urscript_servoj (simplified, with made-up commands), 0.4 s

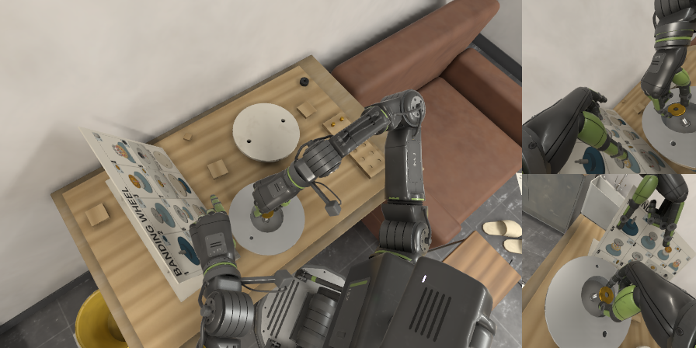R joints 132 59 -101 124 110 -61 18, 374 -130 143, 3 2 -100, 64 77 3, 17, tips 15 25 124, 15 69 125, 6 45 63, -10 42 56, -22 42 51. L joints 115 36 -79 110 85 -53 38, 451 -25 238, 28 -33 -90, -59 68 -43, 71, tips 15 12 123, 15 -104 124, 6 -43 74, -10 -40 67, -21 -39 60. Torso joints 254. Base. Camera 339 115 904, 11 -40 -91, -90 -44 8
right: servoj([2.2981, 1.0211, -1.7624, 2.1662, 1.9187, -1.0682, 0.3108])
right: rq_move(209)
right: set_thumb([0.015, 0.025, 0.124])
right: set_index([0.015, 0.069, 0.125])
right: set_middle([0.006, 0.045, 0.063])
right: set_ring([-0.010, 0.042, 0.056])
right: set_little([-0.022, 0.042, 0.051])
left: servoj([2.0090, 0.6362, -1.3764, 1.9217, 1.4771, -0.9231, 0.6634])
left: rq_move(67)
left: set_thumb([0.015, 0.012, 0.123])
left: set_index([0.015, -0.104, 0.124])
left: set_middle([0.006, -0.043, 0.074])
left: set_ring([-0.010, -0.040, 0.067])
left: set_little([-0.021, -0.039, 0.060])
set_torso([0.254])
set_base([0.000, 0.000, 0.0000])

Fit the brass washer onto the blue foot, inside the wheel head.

right: servoj([2.2684, 1.0266, -1.7805, 2.2230, 1.8554, -1.0264, 0.3623])
right: rq_move(250)
right: set_thumb([0.016, 0.035, 0.121])
right: set_index([0.016, 0.059, 0.123])
right: set_ring([-0.010, 0.042, 0.057])
left: set_thumb([0.016, 0.012, 0.123])
left: set_index([0.015, -0.106, 0.124])
set_base([0.000, 0.000, 0.0004])
